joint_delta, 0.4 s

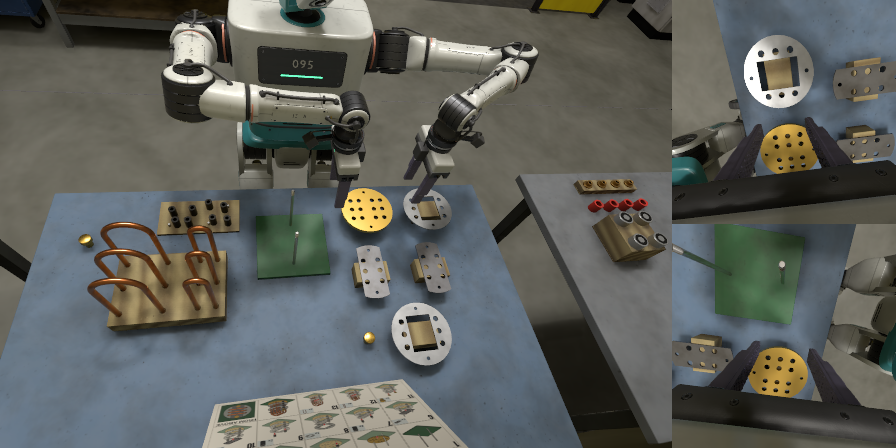R joints 105 -1 -94 94 105 -82 2, 344 93 146, -1 3 -100, -100 -3 1, 79. L joints 124 74 -116 128 103 -89 -36, 337 302 147, -1 -3 -100, 100 4 -1, 69. Torso joints 327. Base. Camera 898 -77 872, -52 18 -84, 11 98 15

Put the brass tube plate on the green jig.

R442477452492438558513482 L442480436519418605530491 T499 B500500500
